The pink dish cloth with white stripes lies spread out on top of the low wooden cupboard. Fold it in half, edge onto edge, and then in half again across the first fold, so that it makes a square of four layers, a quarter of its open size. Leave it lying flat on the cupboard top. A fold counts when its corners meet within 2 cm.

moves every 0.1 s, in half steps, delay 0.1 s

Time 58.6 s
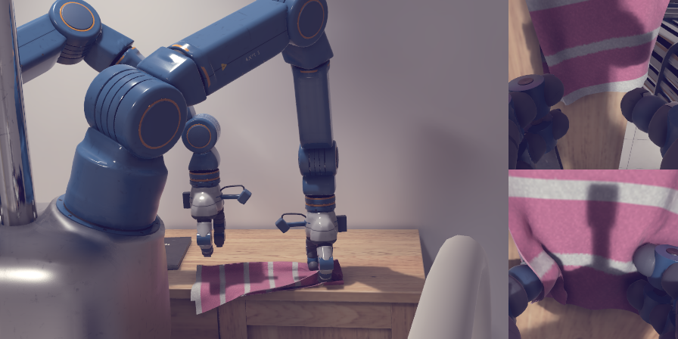C511 R528617592500600496497504600055t500460616i515537617m485537617e515494560 L472602597501600502490502400037t500531616i515471618m485471618e414497592

R499508496500500500500i500514500m500514500
R500510498502500502500i500513500m500513500
R500510498506500501500i500510500
R500510498506500501500
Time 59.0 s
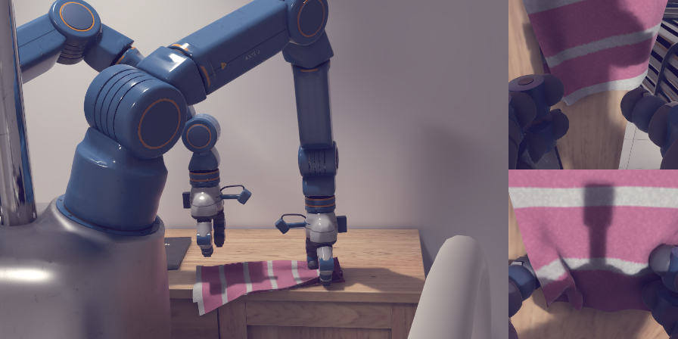C511 R528617592500600499497501600072t500454616i515549617m485549617e516494560 L472602597501600502490502400037t500531616i515471618m485471618e414497592

Rt500502500i500501500m500501500
R500510500t500506499i500492500m500493500
R500510500502500500500t500510499i500488500m500488500
Rt500511499i500487500m500488500
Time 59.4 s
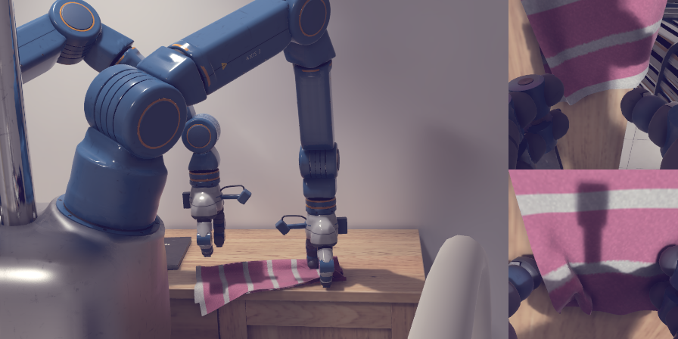C511 R528618591500600501497499600077t500454616i515553617m485554617e516494559 L472602597501600502490502400037t500531616i515471618m485471618e414497592

Rm500490500
Ri500493500
Rt500505500i500495500m500495500
hold
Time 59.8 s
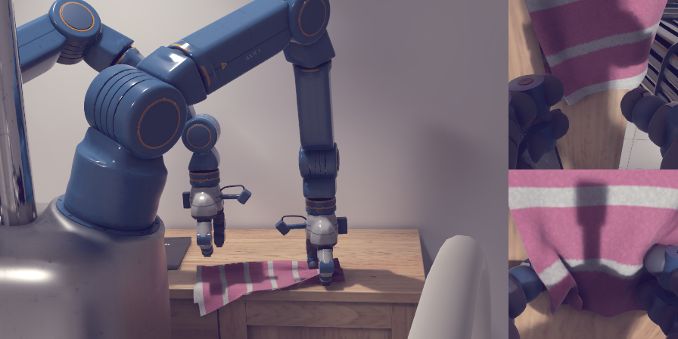C511 R528618591500600502497498600060t500461615i515544617m485544617e516494559 L472602597501600502490502400037t500531616i515471618m485471618e414497592

Rt500502500i500498500m500498500
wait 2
Rt500501501
Ri500500501m500500501
hold
R498508502500500502500t500499501m500501501
R499506504498500502500i500499500m500499500
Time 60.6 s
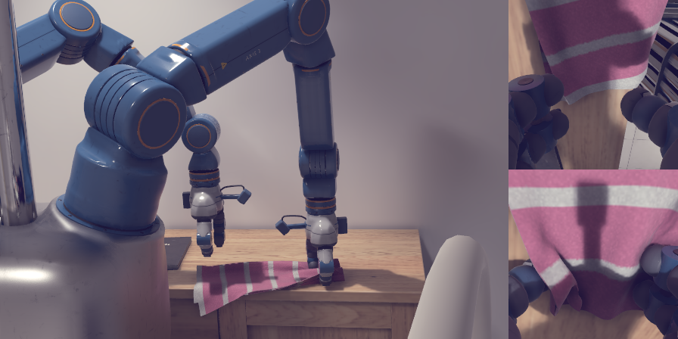C511 R528618591500600501497499600056t500462615i515541617m485541617e516494559 L472602597501600502490502400037t500531616i515471618m485471618e414497592

R497506507498498500500t500494500i500502500m500502500
R497506507t500497500i500499500m500500501 L500500500
R499506506t500497500i500501500m500501500
R499506504t500499500i500500501m500500501
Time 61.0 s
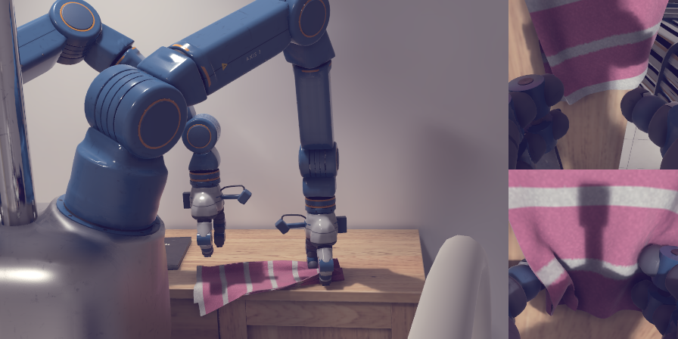C511 R528618593500600500497500600059t500459616i515540617m485540617e516494559 L472602597501600502490502400037t500531616i515471618m485471618e414497592

R499506504502500502500t500503500i500498500m500498500
R499506506t500510498i500494499m500494499
R499508506502500500500t500516496i500490498m500490498
R499508504504500499500t500516496i500489498m500489498
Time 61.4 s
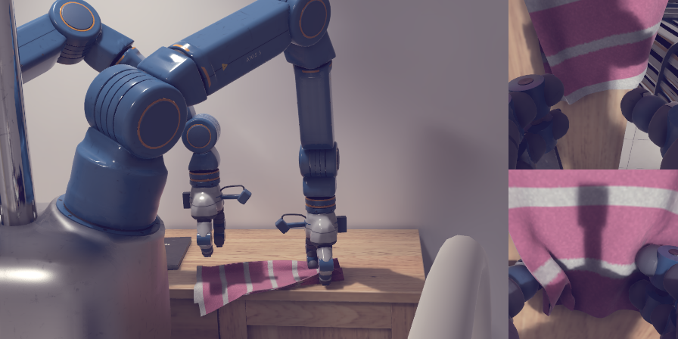C511 R528617593499600501497499600058t500457616i515538617m485538617e516494559 L472602597501600502490502400037t500531616i515471618m485471618e414497592

R500508500506500501500t500511498i500492499m500492499
R502508498t500504500m500496500
R500506498t500500502i500498501
Rt500498502i500500501m500500501
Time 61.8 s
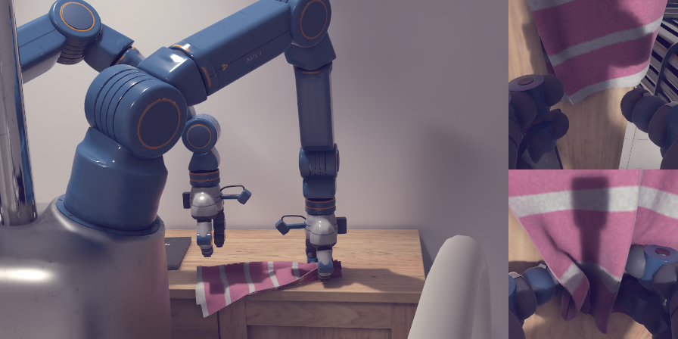C511 R528618594500600503497497600034t500472612i515529615m485528615e517495559 L472602597501600502490502400037t500531616i515471618m485471618e414497592

Ri500501501m500501501
Rt500498502
Rt500497502
R500506498
R499504494500500500500i500501501m500501501
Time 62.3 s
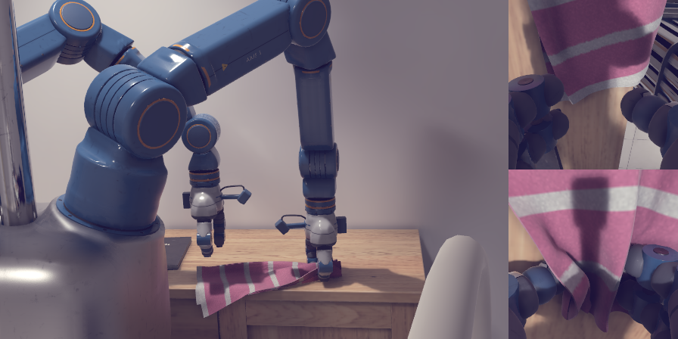C511 R528618594500600503497497600034t500472614i515528616m485528616e517495559 L472602597501600502490502400037t500531616i515471618m485471618e414497592

R500504490498502500500t500495502i500503501m500503501
R499502486t500494502i500504501m500504501
R501496484t500491502i500507501m500507501
R502490487t500489501i500509500m500509500
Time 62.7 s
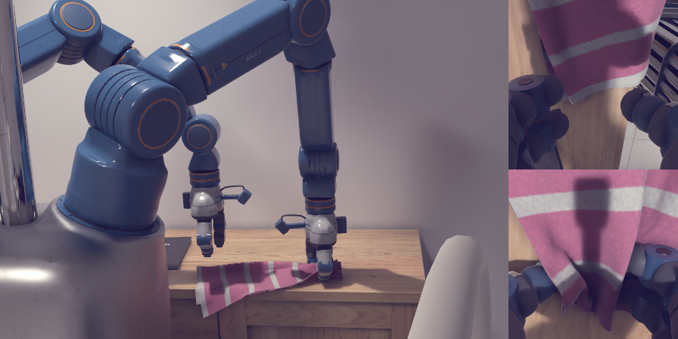C511 R527618592500600502498498600039t500469615i515531617m485531617e516494559 L472602597501600502490502400037t500531616i515471618m485471618e414497592

R503474493t500494501i500505500m500506500
R503456495t500491500i500508500m500509500
R510446498t500491500i500509500m500509500
R516442499m500508500
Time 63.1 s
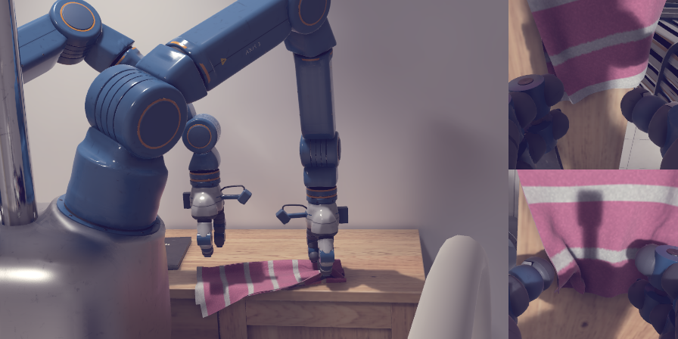C511 R528612591500600503498497600053t500461616i515537617m485537617e516489556 L472602597501600502490502400037t500531616i515471618m485471618e414497592

R514452501
R511466502
R507480503
hold
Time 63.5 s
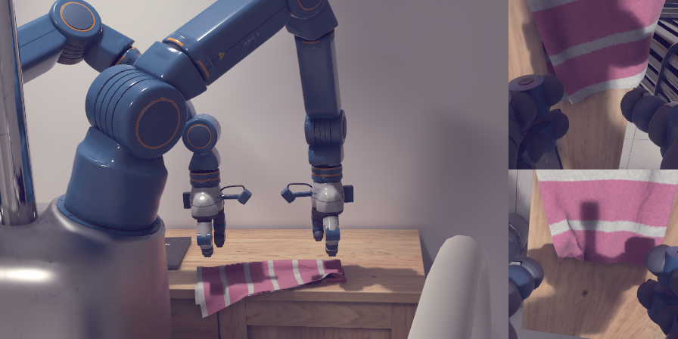C511 R531601591500600503498497600068t500454616i515545617m485545617e516483550 L472602597501600502490502400037t500531616i515471618m485471618e414497592

hold
R498504500t500501500i500499500m500499500 L500502498500498500500i500501500m500501500
R482518503t500506500i500494500m500494500 L502514489500496500500t500496500i500504500m500505500
R467536508500498500500t500512500i500488500m500488500 L505528483500492500500e523512490
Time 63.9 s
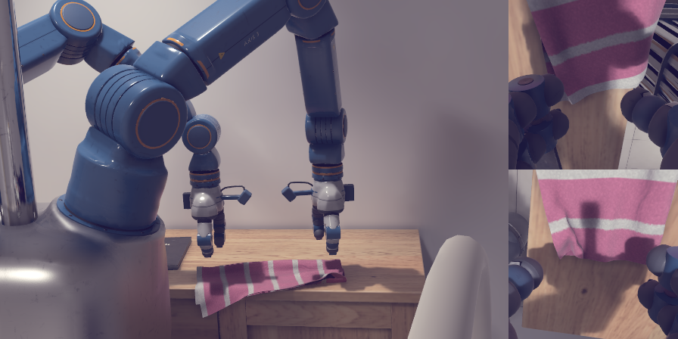C511 R531602592500600503498497600068t500454616i515545617m485545617e516483550 L472603597501600502492502400037t500531616i515471618m485471618e414497592

R467546510t500512500i500488500m500488500 L505538483500490502500t500497500i500502500m500502500e526516487
R477548506t500503500i500498500m500498500 L504542487500490502500t500495498i500505498m500505498e523524492
R488550502498500498500t500510497i500492498m500492498 L501548494500494500500t500499500i500502500m500501500e520530496
R494548501t500503500i500496500m500496500 L500546498500496500500t500496499i500504499m500504499
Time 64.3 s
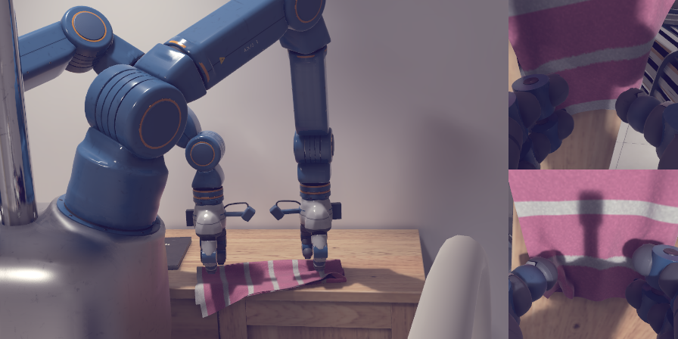C511 R525610593499600502497498600049t500464616i515535618m485535618e514488557 L473610594499600502498502400030t500527615i515474617m485474617e419501590

R498532500t500508498i500493499m500493499 L500532500t500493497i500506497m500507497
R502512500t500500501i500499501m500499501 L500514498t500500501i500499500m500500501
Rt500503500i500497500m500497500 Lm500498501
Rt500507498i500494498m500494498 Lt500504502
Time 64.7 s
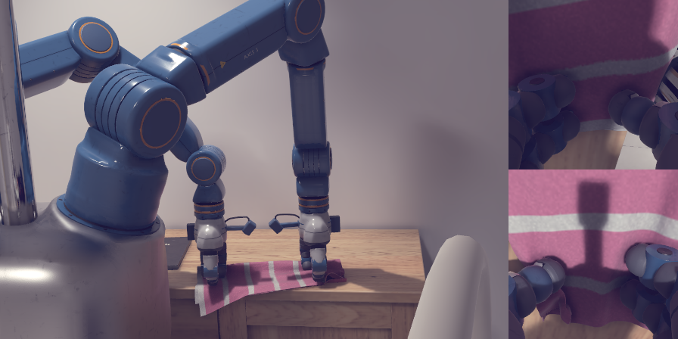C511 R525617593500600501497499600040t500469615i515531617m485531617e514493561 L473617593499600502500502400022t500523614i515478616m485479616e422506590

R500504500i500493498
Rt500505499i500496499m500496499 Lt500503501
Rt500501501i500499500m500499500 Lt500503501
Rt500498502i500501501m500501501 Lt500504501
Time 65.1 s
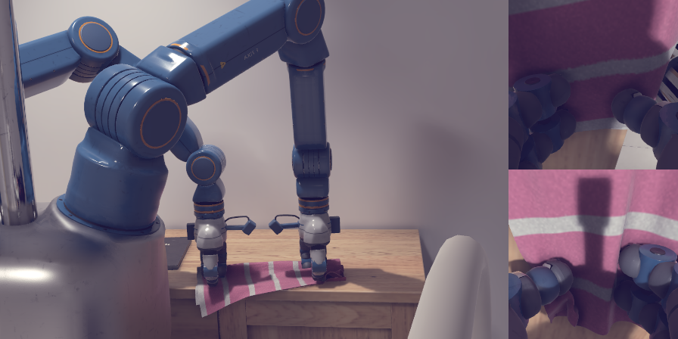C511 R525618593500600501497499600029t500475613i515526616m485526616e514493561 L473617593499600502499502400026t500524615i515476617m485476617e422506590

Lt500504502
hold
Rm500501501
L500504500
R500502500502500502500t500497501i500501500 L498506502500500498500
R499502504502502502500 L497506507502502498500
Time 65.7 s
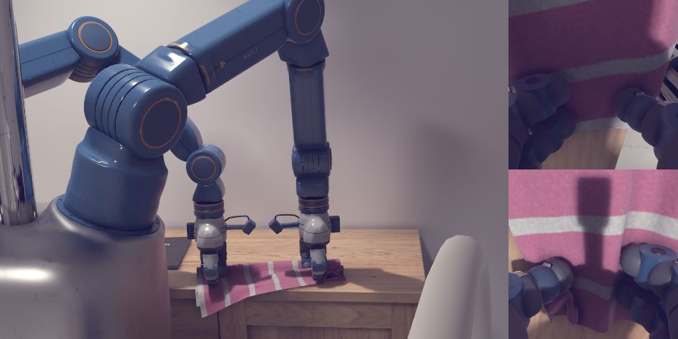C511 R524617593500600501497499600030t500474614i515527617m485528617e514493561 L473617594500600501499501400028t500526616i515475617m485476617e422506590

R496502511 L497506517
R495502517502504500500 L495506525500504502500
R494502523502506500500t500499501 L494508532500504502500
R493504526 L492508534502504500500t500499500
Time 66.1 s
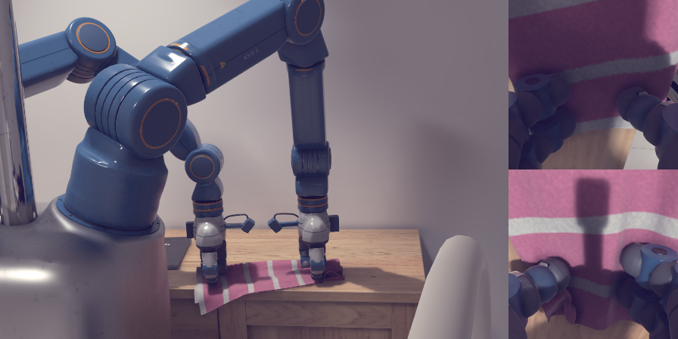C511 R524617595500600502499498600033t500472615i515528617m485528617e514494562 L473617596500600501498501400030t500528617i515475617m485476617e420506592

R494504523500504502500 L492508532502504500500
R495504519 L493508528502504502500t500498499
R496504513500502500500 L495508519t500498499
R498504509 L498506511t500498499
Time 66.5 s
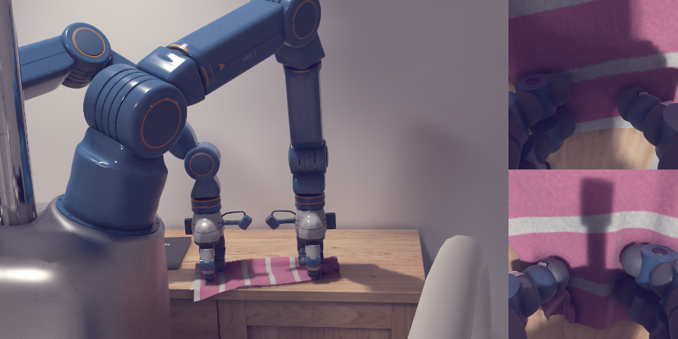C511 R523617600500600502502498600034t500471615i515528617m485528617e513495564 L472617602501600501495501400030t500528617i515475617m485476617e417508594

Lt500498500
R498500502 L498502502
R500492502 L500494502
R502478502t500499500m500501500 L498480500t500505500i500494500m500494500
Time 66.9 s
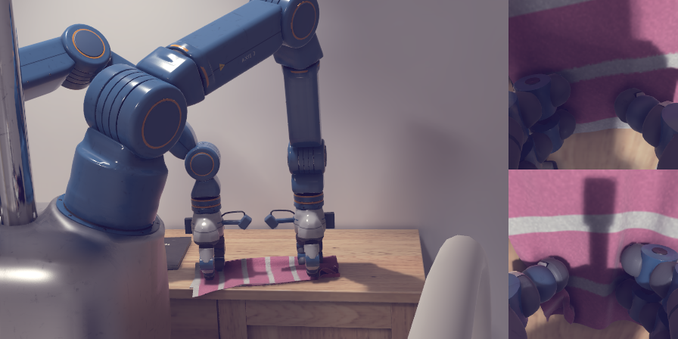C511 R523617601500600501502499600034t500471615i515528617m485528617e512495564 L471617603500600501495501400028t500526616i515475617m485476617e417509595

R504460497t500496500i500503500m500503500 L495460495t500512500i500489501m500489500
R507448493t500495500i500505500m500505500 L492448489t500505500i500496500m500495500
R513444492t500489500i500511500m500511500 L489444486t500507500i500493500m500493500e484452493
R515452493t500487500i500513500m500513500 L490452488t500509500i500490500m500490500e486456490
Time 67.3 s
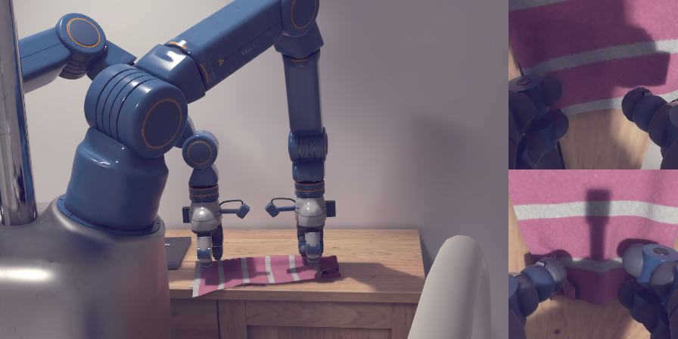C511 R524610600500600502502498600038t500469615i515529617m485530617e512489561 L470610603500600502494502400041t500533616i515469617m485469617e414502594

R509470494 L492470491t500511500i500488500m500489500
R506486497t500493500i500507500 L495486495i500491500
R502494500
hold
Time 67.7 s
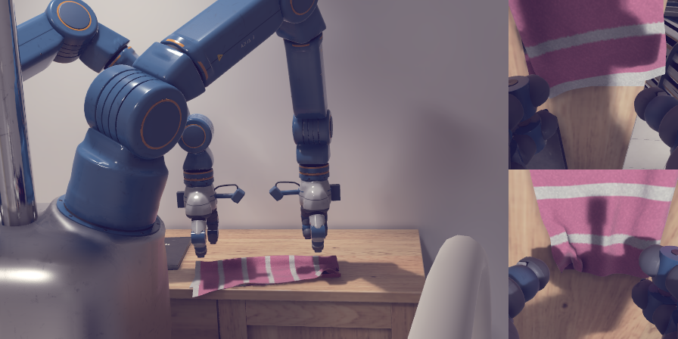C511 R526602599500600502502498600061t500457616i515541617m485541617e512484556 L469602601500600502494502400059t500541616i515460617m485460618e412496593

hold
Lm500499500
R497506505t500505500i500495500m500495500 L499502486506500499500t500502500i500497500m500497500
R488518514500502500500 L497510462518498499500
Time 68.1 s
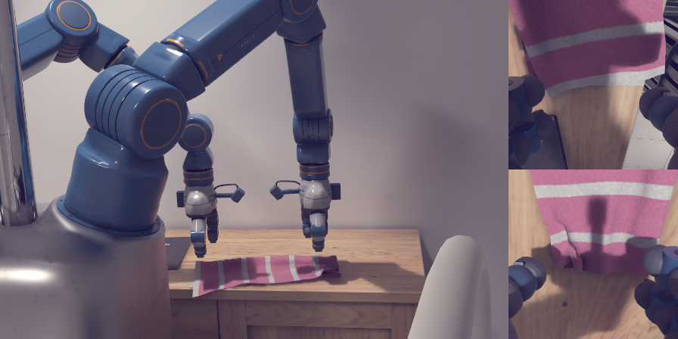C511 R526602599500600502502498600064t500456616i515542617m485542617e512484556 L469603601500600502495502400063t500544616i515458617m485458618e412496593

R483528519 L494520446526496499500t500502500
R486532515t500505500i500496500m500495500 L494526446530496498500
R492534510t500505500i500496500m500495500 L496536456530498498500e586486395
R497538505i500496500m500495500 L498548468528498499500e588512392
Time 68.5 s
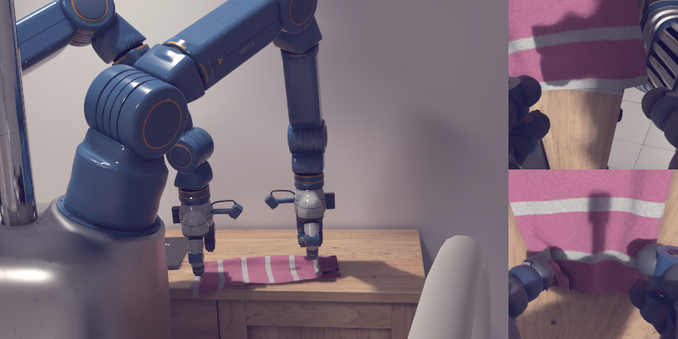C511 R523608603500600502503498600053t500461616i515537617m485537617e511488561 L468608590501598522497522403067t500545616i515456617m485456618e424489579

R500536500t500502500i500498500m500498500 L498550480522498500500e574528405
R500524498t500505499i500496500m500496499 L498540490516498499500e554530427
R498514500t500501500i500499500m500499500 L500526498514500499500e535524449
R498510500t500504500i500498500m500497500 L500516500512500500500
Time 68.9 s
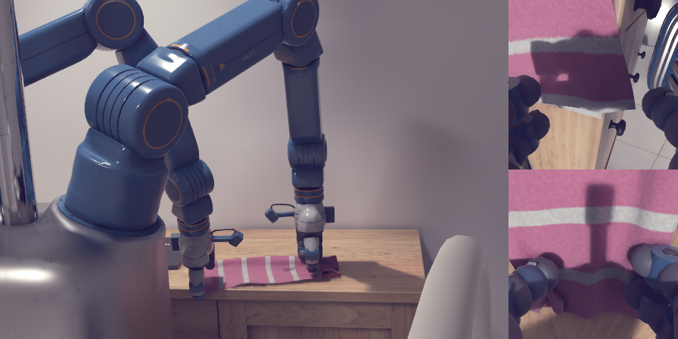C511 R523615603500600502503498600045t500465615i515534617m485533617e512494564 L467617586501593537498537407067t500546616i515456617m485456617e440494559

R500510500t500509497i500493498m500492498 L499510506508500499500
R502508500t500501500i500499500m500499500 L501504516504500499500
R500506500t500498501i500500501m500501501 L500500520500500500500
Rm500503501 L500496522496500501500
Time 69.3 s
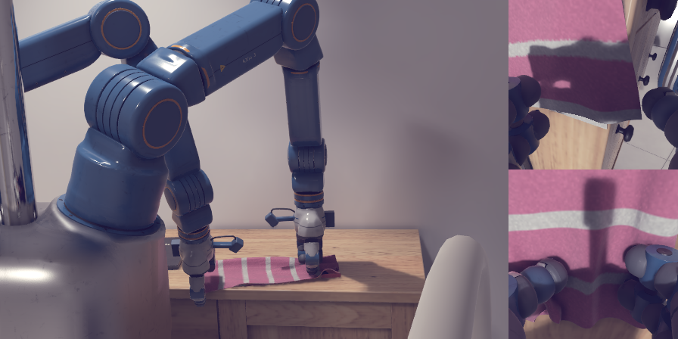C511 R523617603500600502503498600037t500470614i515531616m485529616e512496565 L467619589501591542498542409067t500546616i515456617m485456617e443497554

L501494518
R500502498t500497501 L499496508498500500500
Rt500497501m500501500
Rt500496501
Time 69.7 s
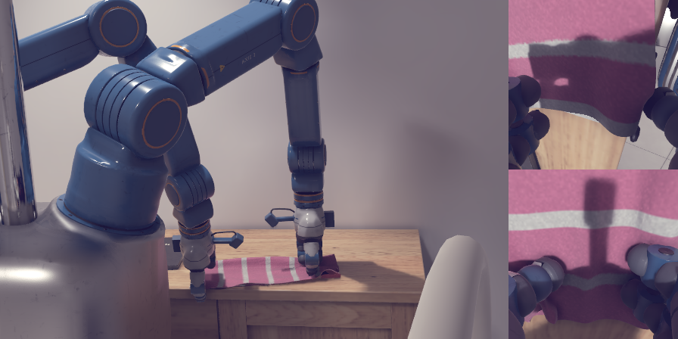C511 R523617604500600502503498600042t500468616i515532618m485532617e512496565 L467618592501592540497540408067t500546616i515456617m485456617e441496559

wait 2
Rt500496501
hold
L501500496
L500502488502500500500
L501504482506500499500
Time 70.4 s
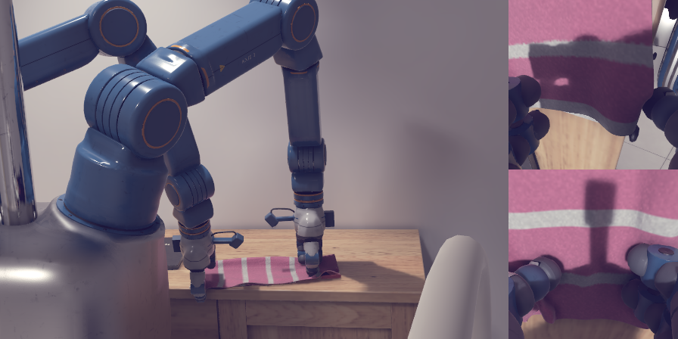C511 R523617604500600502503498600044t500466616i515532618m485532617e512496565 L468618591501592540498540408067t500546616i515456617m485456617e441496559

Rt500497500 L500506480510500500500
L499510482514500499500
L500512490520500500500e528526432
L500510500518500501500e522528445
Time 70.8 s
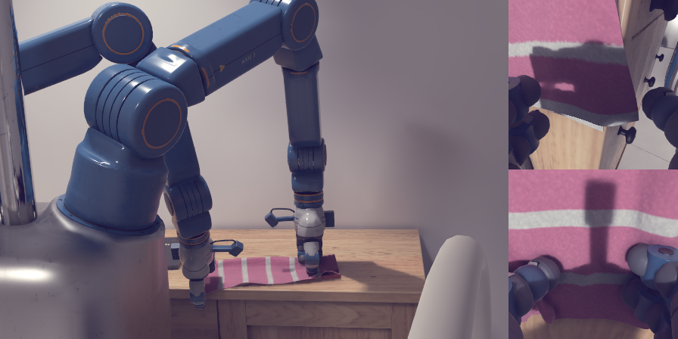C511 R523617604500600502503498600045t500465616i515532618m485532617e512496565 L467620587502588548498548412067t500546616i515456617m485456617e445498550

Rt500498501 L501506508512500500500
Rt500499501 L501502514506500499500
L499498518500500500500
L499494514494500499500
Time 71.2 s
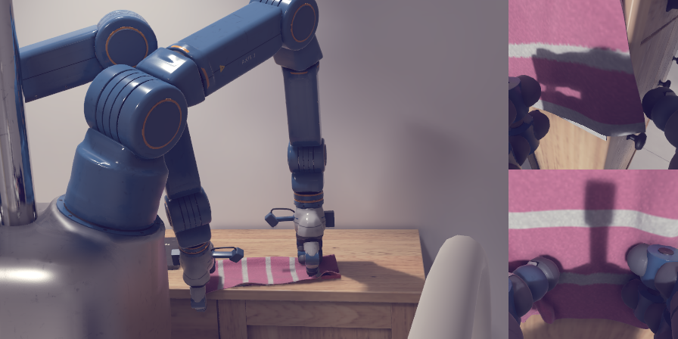C511 R523617604500600502503498600045t500465616i515532618m485532617e512496565 L467622589502584555498555416067t500546616i515456617m485456617e448503542

Ri501501500 L500488510488500500500
Rt500499501i500501500 L499486508482500501500
L501482508478500500500
Rt500499500 L501482508478500500500
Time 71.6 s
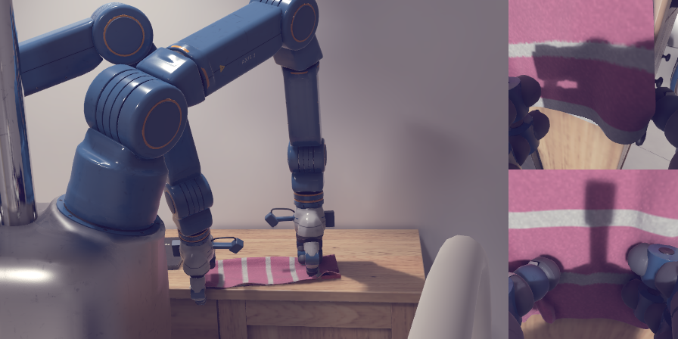C511 R523617603500600502503498600044t500465616i515532618m485532617e512496565 L467619591501588547497547412067t500546616i515456617m485456617e445499551

Rt500499500 L501482508478500500500
Rt500499500 L499484508478500502500
Rt500500501 L500486512480500502500
Rt500500501 L502492510486500501500
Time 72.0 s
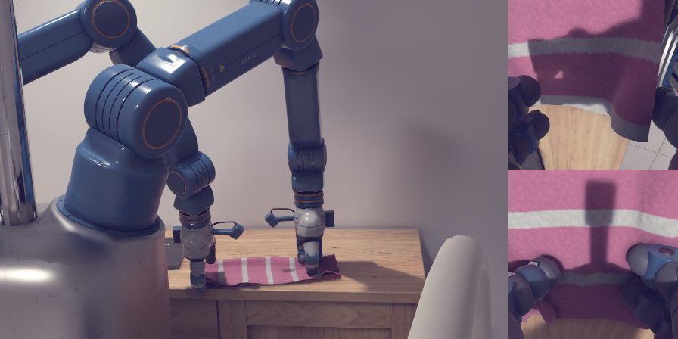C511 R523617603500600502503498600045t500465616i515533617m485532617e512496565 L467615593501595530497530405067t500546616i515456617m485456617e435494568

Rt500501500 L501496504
hold
hold
hold
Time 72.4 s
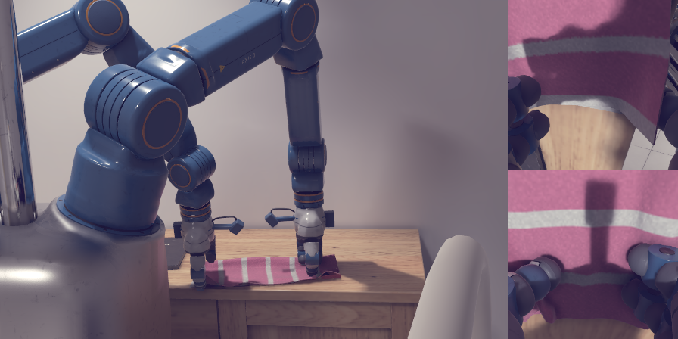C511 R523617603500600502503498600044t500466616i515533617m485532617e512496565 L468614594501597526497526403067t500546616i515456617m485456617e430494575

L499498504494500499500
L500496510490500500500
Rt500499500 L501498518490498500500
L500502522488498500500
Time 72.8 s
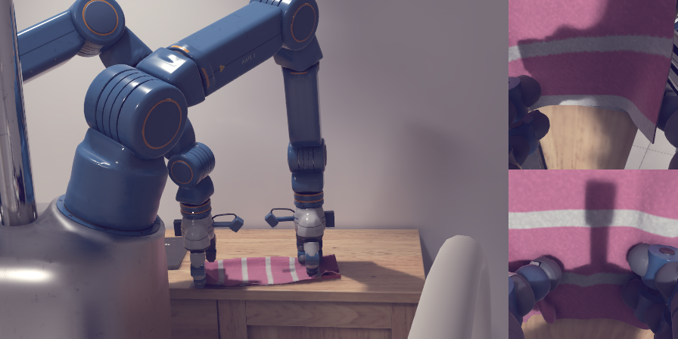C511 R523617603500600502503498600044t500466616i515533618m485532617e512496565 L468614596501598521498521402067t500546616i515456617m485456617e428495579

L500504524486500501500
L500508522484500501500
L501510516484500501500
Ri500499500 L499510508486500501500
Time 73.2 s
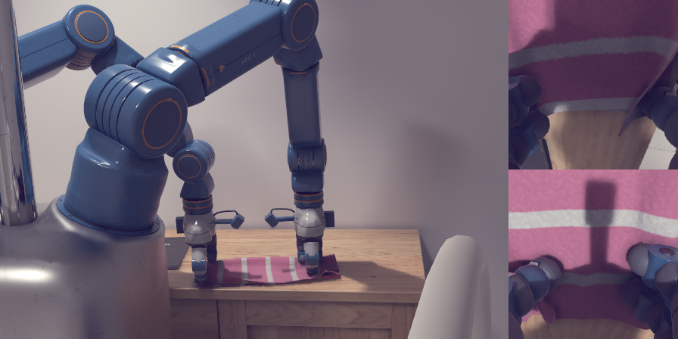C511 R523617603500600502503498600044t500466616i515533617m485532617e512496565 L468615600500599512498512401067t500546616i515456617m485456617e420500589

L498510502490500500500
L500510500492500499500
L502506500
Ri500501500 L500506500
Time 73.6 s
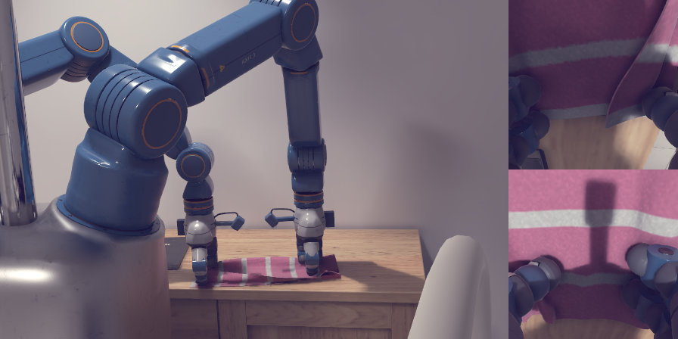C511 R523617603500600502503498600044t500466616i515532617m485532617e512496565 L468617602500600502498502400068t500546616i515456617m485456617e416505594

Rt500500501
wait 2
R500498500 L500506500500500500500
R500494500 L500508500
R498482500 L500508500500502500500
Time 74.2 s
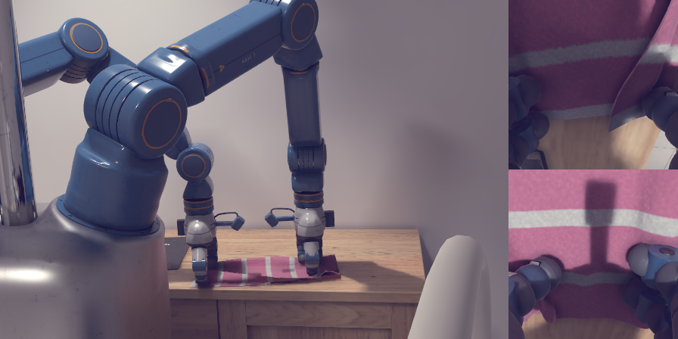C511 R523617603500600502503498600044t500466616i515533617m485532617e512496565 L468617602500600502498502400068t500546616i515456617m485455617e416506594

R500470500t500500499 Lt500502500i500498500m501498500
R500460500 L498508500500500500500t500503500m501497500
R500460498 L498508502t500504500i500497500m501496500
R500462500 L499508504t500505500i500495500m501494500
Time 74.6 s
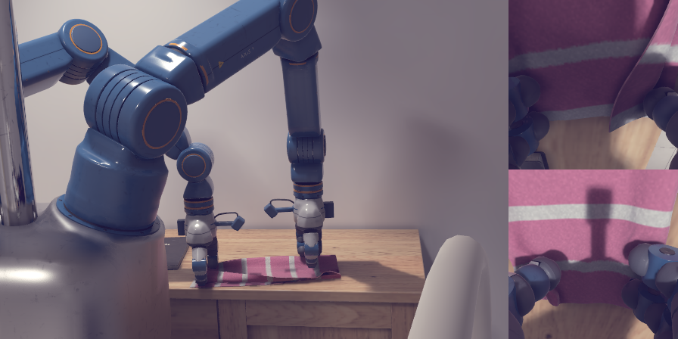C511 R523611603500600502503498600044t500466616i515533617m485532617e511491563 L468617602500600501497501400069t500547616i515455617m484455617e415506595

R500470500 L499508504
R500480500 L499508504t500507500i501493500m501491500
R500488502 L499508504t500505500i501495500
R500494502 L499508504t500508500i501492500m500488500
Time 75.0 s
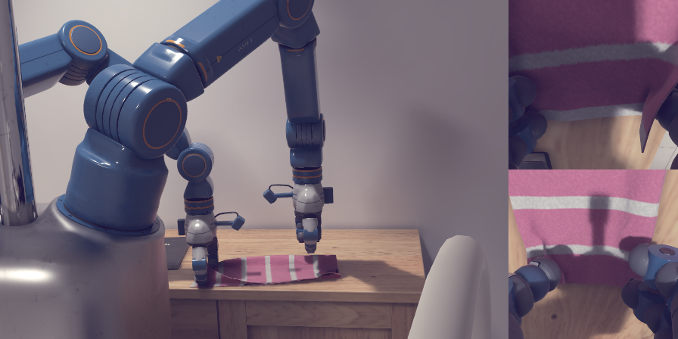C511 R523604603500600502503498600044t500466616i515533617m485532617e510486560 L468617603500600501497501400075t500550616i515452617m485453617e415507595

L499506504t500506500i500494500m500490500
Lt500509499i500492499m500488499
L499506504t500507499i500493499m500490499
L499506504t500508499i500492499m499489499
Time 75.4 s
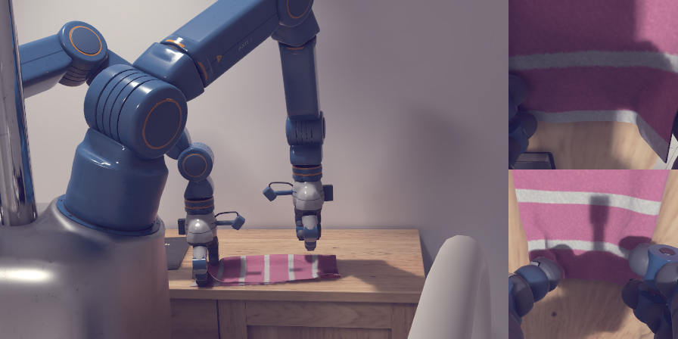C511 R523604603500600502503498600044t500466616i515533617m485532617e510486560 L468617604500600501497501400087t500555616i516446617m486446617e415507595

L499504504502500500500t500507499i500492499m499491499
L499504506t500506499i500493499m499493499
Lt500504500i499495500m499496500
Lt500500501i500499501m500500501
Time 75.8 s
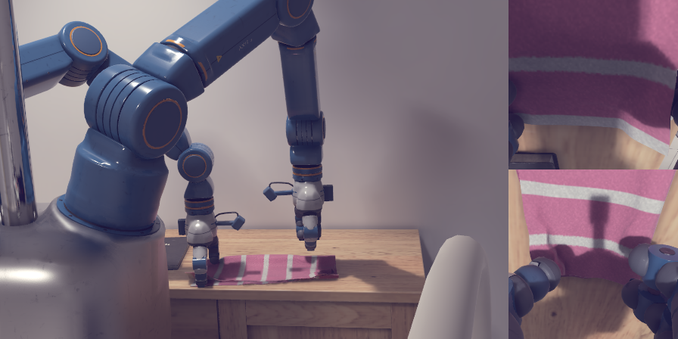C511 R523604603500600502503498600044t500466616i515533617m485532617e510486560 L468618605501600502497502400102t500563615i516439617m485436616e415508595

Lt500493502i500506501m500507502
Lt500486502i500511502m500513503
Lt500478501i500518501m500519502
L498504502t500475500i500519501m500521502
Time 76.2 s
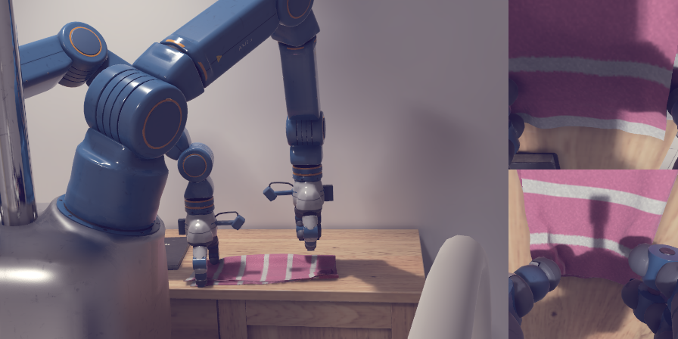C511 R523604603500600502503498600044t500466616i515533617m485532617e510486560 L468618605501600502497502400099t500561616i515441618m485437617e415508596

Lt500483500i500513500m500516501
Lt500490499i500508499m500512500
Lt500493498i500507498m500512498
Lt500495498
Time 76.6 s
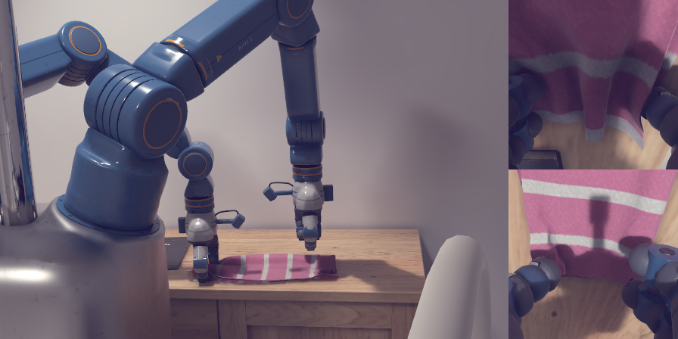C511 R523604603500600502503498600044t500466616i515533617m485532617e510486560 L468617605500600503497503400065t500542617i515457618m485450619e415507595

Lt500496499
Li500503500m500506500
Lm500505500
L500506498498500500500m500503500
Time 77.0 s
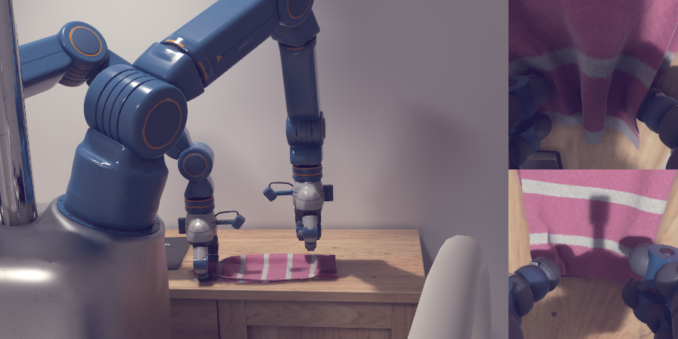C511 R523604603500600502503498600044t500466616i515533617m485532617e510486560 L468617605500600503497503400056t500538615i515462617m485457617e415507595

L499506496494498501500t500505501i500495501m500498501
L499506492490498502500t500503501i500497501m500501501
L498506490490500502500t500510501i500491500m500495501
L498506490492500499500t500504500i500496500m500501501
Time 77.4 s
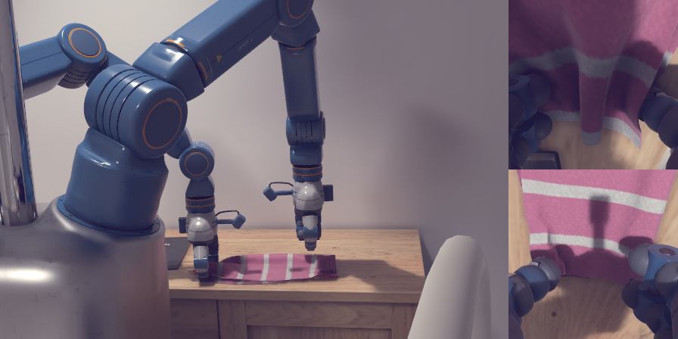C511 R523604603500600502503498600044t500466616i515533617m485532617e510486560 L468617605500600501498501400057t500539616i515462617m484458617e414509596

L498508490t500508500i500491500m500496501
L498506490494500501500t500502500i500495500m501499501
L498506490492500501500t500507500i500491500m501494501
L499504492490500500500t500503500i500496500m501498500
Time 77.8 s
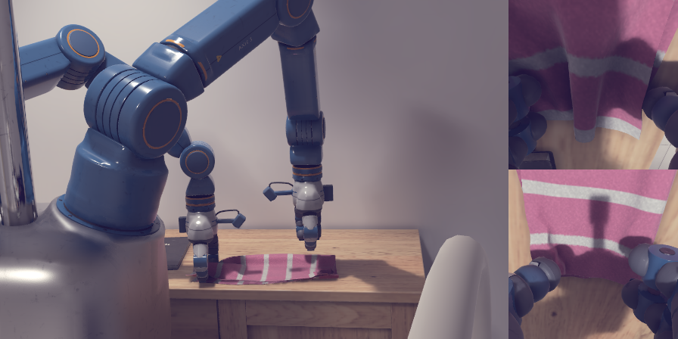C511 R523604603500600502503498600044t500466616i515533617m485532617e510486560 L468617604500600497498497400069t500546616i515456618m484453617e413509597

L499502492486500499500t500508500i500492500m501492500
L497498494484500499500t500512499i500488499m501487499e486516513
L497494496486500501500t500516499i500483499m501480498
L500488500490500500500t500509501i500495500m501491500
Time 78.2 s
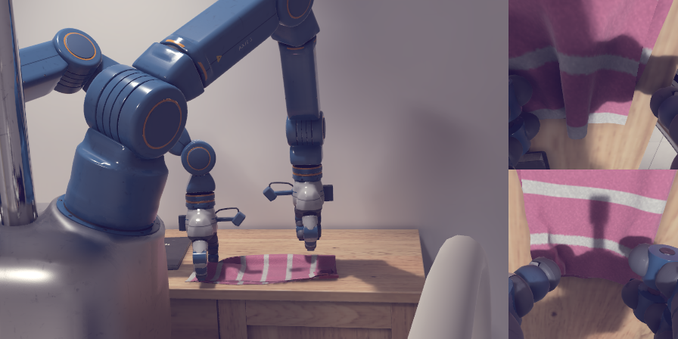C511 R523604603500600502503498600044t500466616i515533617m485532617e510486560 L468616603499599489498489401083t500553616i515448618m485447617e411511599

L502476502500500500500t500503500i500497500m500491499
L502462502512500500500t500502500i500498500m500498500
L504454501520500498500m499501501
L505454503520500500500t500498500i500502500m499505501
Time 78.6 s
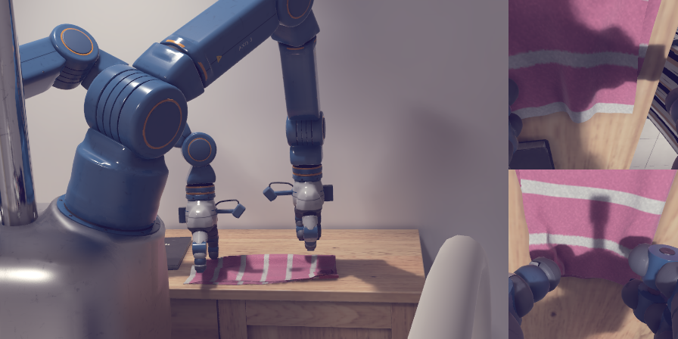C511 R523604604500600502503498600044t500466616i515533617m485532617e510486560 L468612603499599488498488401102t500562616i515440618m485435617e410507598

L502466502514500499500m500506501
L500480502508500501500t500497500m500505500
L500490500t500499500i500500499m500501500
Lt500495501i500504501m500504501
